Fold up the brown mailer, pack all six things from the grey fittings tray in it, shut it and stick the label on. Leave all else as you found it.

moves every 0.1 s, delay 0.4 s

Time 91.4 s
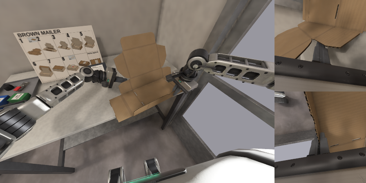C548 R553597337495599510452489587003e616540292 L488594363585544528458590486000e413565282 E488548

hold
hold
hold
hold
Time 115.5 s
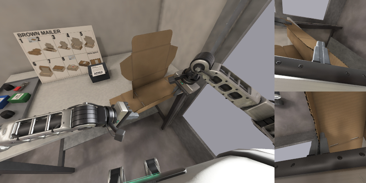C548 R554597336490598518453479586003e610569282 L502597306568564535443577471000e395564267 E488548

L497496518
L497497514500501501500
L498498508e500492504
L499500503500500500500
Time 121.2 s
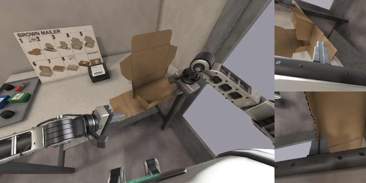C548 R554597337490598518454479586003e610569282 L486597301564555553458584465000e384565244 E488548

L500527500502496498500
L500521502501497499500
L500514505
L500509512
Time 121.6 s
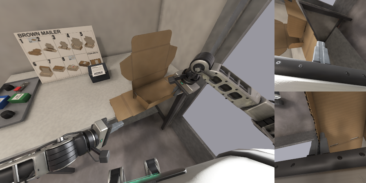C548 R554597337490598518454479586003e610569281 L485607298561550561465587465000e387573234 E488548

L500507517
L501505517
L500503514
L500501509
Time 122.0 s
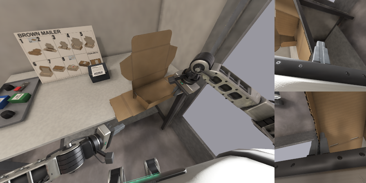C548 R554597337490598518454479586003e610569281 L485614301560549564467587465000e389576232 E488548

hold
hold
hold
L498497500
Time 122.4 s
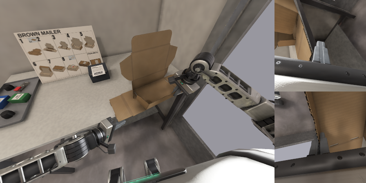C548 R554597336490598518454479586003e610569281 L485615307560549563467587465000e391577237 E488548

L497494499e495493502
L496490499
L495488498500501500500
L496485498500502500500
L496485499
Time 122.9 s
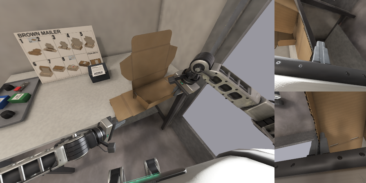C548 R554597337490598518454479586003e610569281 L485614307560549563467587465000e390576237 E488548

L497484501499502501500
L497484502499502501500
L499483503499502501500
L500484505499503501500
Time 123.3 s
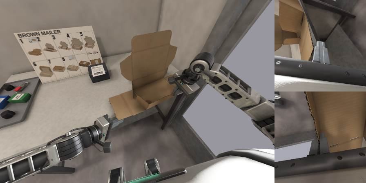C548 R554598337490598518454479586003e610569281 L483608306561549562466587465000e387572238 E488548

L501483508498505502500
L501482511497506503500
L502481512497506503500
L502481512497506504500e498476526
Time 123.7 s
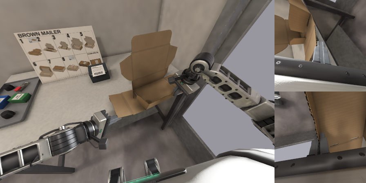C548 R554598337490598518454479586003e610569281 L482601307562551559463586465000e384566242 E488548

L503482512497506505500
L504481513496506505500
L508480514495506506500
L510480517494506508500
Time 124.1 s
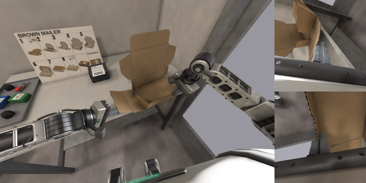C548 R554597337490598519454479586003e610569281 L483593312565556551456583465000e383557252 E488548

L512480517494506510500
L512481516494506510500
L510484513495505508500
L507489510497504505500
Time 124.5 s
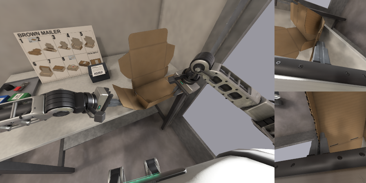C548 R554597337490598519454479586003e610569282 L486585318563566541445575464000e386547265 E488548

L504494506498502503500
hold
hold
hold
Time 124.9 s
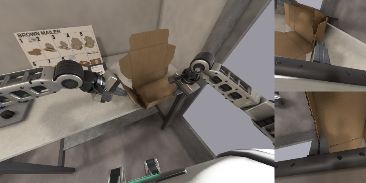C548 R554597337490598519454479586003e610569282 L490578323557576531434565464000e393540276 E488548

hold
R500501500499499499500 L504499503500500501500
R500501500498499499500e500495504 L508498505499500503500
R500500500497499498500e501492507 L511497508497500505500
R500500500497499498500 L512497511497500506500
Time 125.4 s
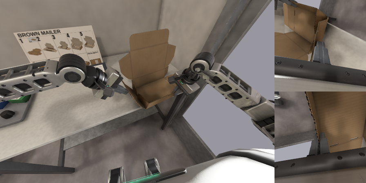C548 R554597337490598519454479586003e610569282 L491578324556577530433564463000e394539277 E488548

R500500501496499498500e498494509 L514496512497500506500e522487519
R499500501496499497500 L515496511497500506500
R500500501496499498500e498494509 L514497511497501506500
R500501500497499498500 L512499509497501506514
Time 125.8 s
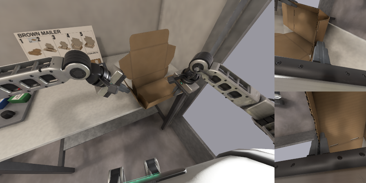C548 R554597337491598516454481587003e610567283 L494577326552580528429560462000e400537284 E488548

R500500500497499498500e499494507 L512500508497501506507
R499500501497499497500 L512501508497501506500
R499500501497499497500e497494508 L511503508497501506505
R499500501497499498500 L510504509497502506507
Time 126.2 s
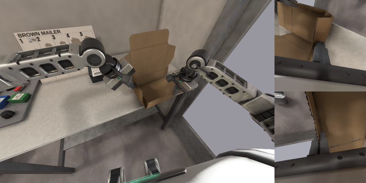C548 R554597337494599512453487587003e610565287 L500575331545586524424551460000e410532291 E488548

R500500501497499498500e498493507 L510504508497502505500
R500501500497500498500 L509504507498502505503
R500501500497500498500e499494506 L507503506499502504500
L505501504499501502500
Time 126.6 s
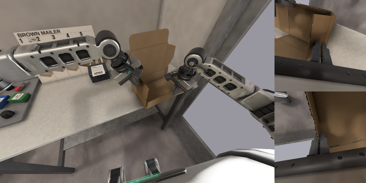C548 R553597338496600507453492588003e609563289 L505576334537591519419542459011e419530295 E488548

L503500502
L502500502500500500500
hold
L501499501
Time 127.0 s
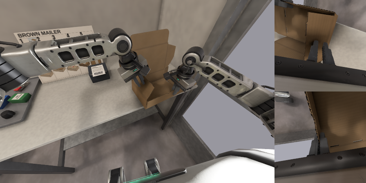C548 R553597338498600504453495588003e609560291 L508578337531594515415535460013e426529298 E488548

L500499501501500500512
L500501501
L499503500500500501512
L498505501499500502500
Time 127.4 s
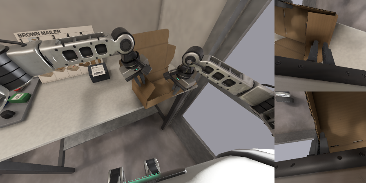C548 R553597338498600504453495588003e609560291 L509578337531594514415534460013e427529298 E488548

L497506501498501503511
L496509501498501504500
L497509501498501504508
L498510501498500504500
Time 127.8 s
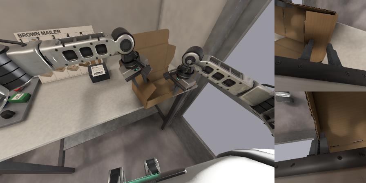C548 R553597338498600504453495588003e609560291 L508578337530594514414533461037e427529298 E488548

L499510501498500503503
L500511501499501503500
L500511501499501503503
L500511501499501503500
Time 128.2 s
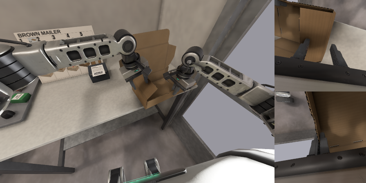C548 R553597338498600504453495588003e608560291 L507581338525596511412528461056e430529299 E488548

L500511501498501503500
L500511500
L500511500499500502500
L500511499
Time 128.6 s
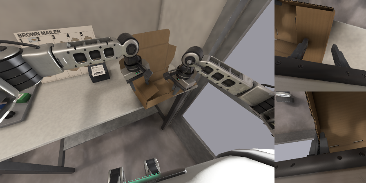C548 R553597338498600504453496588003e608560291 L508585338522597510411524462063e432531299 E488548

L500511499499499502496
L499512499
L499512499499499502495
R500500500499499499500 L498512499
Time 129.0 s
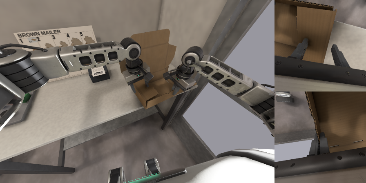C548 R553597338498600504453496588003e608560291 L508589338519598508410521462063e434533299 E488548

L498511500499499502494e502500500
L499509500499499503500
L498507500499498504493
L498506499498498504500
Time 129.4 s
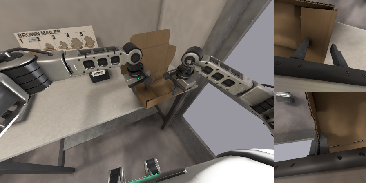C548 R553597338498600504453496588003e608561292 L508593338517598507410519461057e435535299 E488548

L498506498498498505494
L499506498498498504500
L499504499498499503500
L498503499
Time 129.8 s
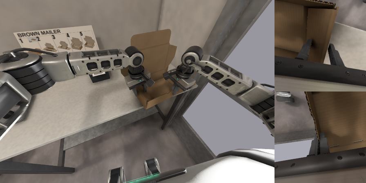C548 R553597338498600504453496588003e608560292 L507596338514599506410515459045e437534300 E488548

hold
L499502500500500501500
L500501500
hold
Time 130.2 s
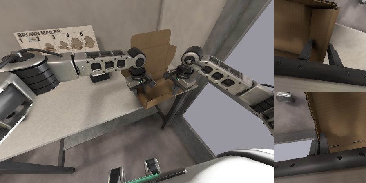C548 R553597338498600503453496588003e608560292 L507598337509600504410510457040e440534300 E488548

L500501500500500501494
hold
L499501499499499501489
L498501499499499502500
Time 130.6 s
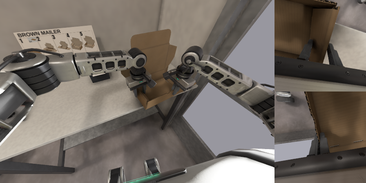C548 R553597338498600503453496588003e608560292 L507598337508600504410509456040e440534300 E488548

L498502499499499503494
L498502499499499503500
L499502500498499502494
L498503499498499502500
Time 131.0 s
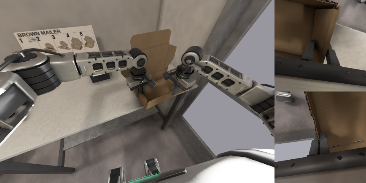C548 R553597338498600503452496588003e608560292 L507598337507600504411508456029e441534300 E488548

L498503499499499502490
L497504498499499503500
L496504498499499503490
L496504498
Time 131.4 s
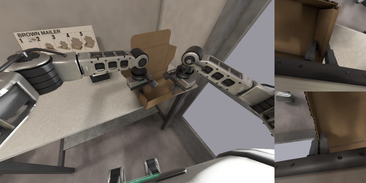C548 R553597338498600503452496588003e608560292 L506598337504600502411504454022e442534300 E488548

L496504498499500503500
L496505498
hold
hold
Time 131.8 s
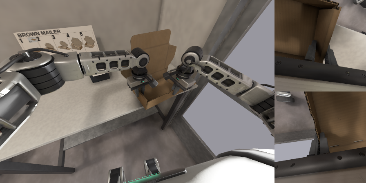C548 R553597338498600503452496588003e608560292 L506598337503600501412503453021e443534300 E488548

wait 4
L496504498
L496503498
L496502498
L496500498
L496499498
L497498499
L497498499
L497498499
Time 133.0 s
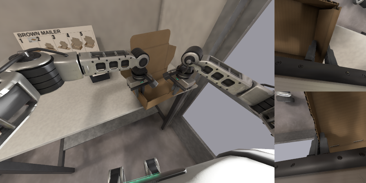C548 R553597338498600503452496588003e608561292 L506598336502600501412503453021e442534300 E488548

L497498499
hold
hold
hold
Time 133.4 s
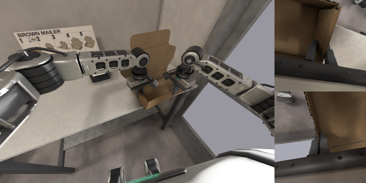C548 R553597338497600503452496587003e608560292 L506598336501600501412502453021e442534300 E488548

hold
R503501501 L497499499
hold
hold
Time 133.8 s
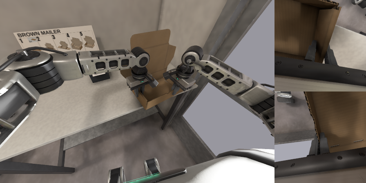C548 R553597338497600503452496587003e608560292 L506598336501600501412501452021e443533300 E488548

L498499500499501501504
L499499501499501501515
L501500501499501501507
L502500502
L502501501500500501509
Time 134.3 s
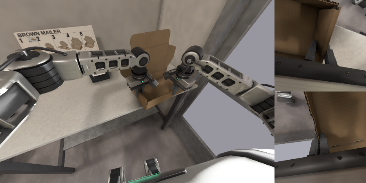C548 R552597338497600503452496587003e608560292 L506597336501600501412501452021e442533300 E488548

L501502501
L501505501
L500508501
L500511500
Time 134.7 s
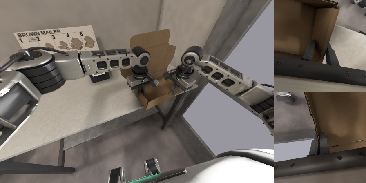C548 R553597338498600503452496588003e608560292 L506597336500600500412500453038e444534300 E488548

L500512499
L500510499
L500508500
hold
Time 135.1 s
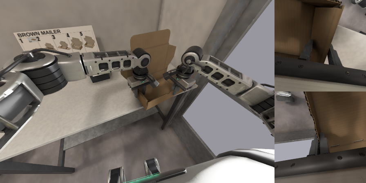C548 R553597338498600503452496588003e608560292 L506600337500600500412500453037e445535300 E488548

hold
hold
L500501500500500500496
hold
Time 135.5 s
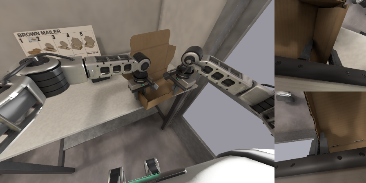C548 R553597338498600503452496588003e608560292 L506603337500600500412500453037e445537300 E488548

hold
hold
L499501500500500500493
L498501499
L496501499500500501490
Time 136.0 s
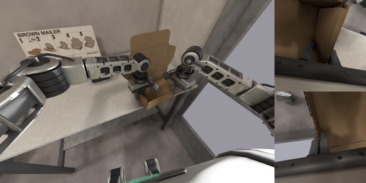C548 R553597338498600503452496588003e608560292 L506604337500600500412500453034e445537300 E488548

L495501498
L495501498499501502490
L495501499499501502490
L496501499499501502490
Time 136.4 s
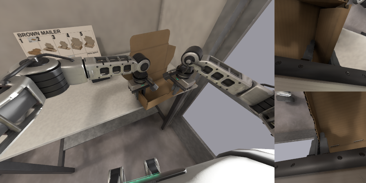C548 R553597338498600503452496587003e608560292 L506603336502600501412502453026e444537300 E488548

hold
hold
hold
L497502499499500502490
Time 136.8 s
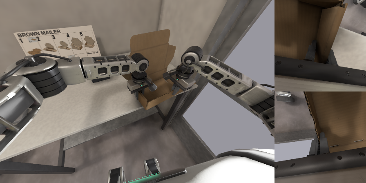C548 R553597338498600503452496588003e608561292 L506603336502600501412502453020e443537300 E488548

hold
L497502499
hold
L497502499500501502492
